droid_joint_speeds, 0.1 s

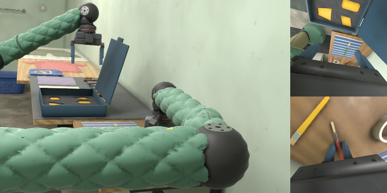R joints 95 24 -92 101 -86 88 20, 737 72 18, 0 0 -100, -83 55 0, 24. L joints 93 78 -61 109 112 -114 -56, 597 536 252, -2 -21 -98, 100 -9 0, 110. Torso joints 481. Camera 215 -846 476, 43 87 -24, 90 -41 11

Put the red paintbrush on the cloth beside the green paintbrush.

[-0.01, -0.02, -0.01, -0.01, 0.00, 0.00, 0.01, 0.81, 0.00, 0.00, 0.00, 0.00, 0.00, 0.00, 0.00, 0.00, 0.000]
